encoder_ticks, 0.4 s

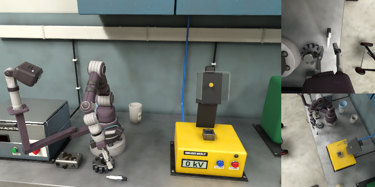R joints 40 25 -8 124 -24 30 82, 197 -105 986, 20 21 -96, 88 -47 8, 30. Camera 804 -436 1534, -73 58 -37, 62 78 0
2504,2332,1952,3463,1776,2391,2981,30

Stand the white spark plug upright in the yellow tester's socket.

2579,2393,1943,3501,1721,2296,3100,30
